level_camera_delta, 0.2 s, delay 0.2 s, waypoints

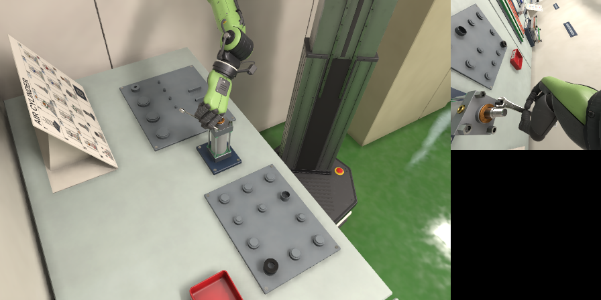R -45 692 669, -58 81 -8, 9 -4 -100, 0, tips 18 36 106, 19 55 108, 7 45 65, -10 42 58. Base. Camera 881, 2 77 64, 100 -3 0

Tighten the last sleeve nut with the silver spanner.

R496503508502525495500t500504498i500497499m500500500r500499501 B500500500
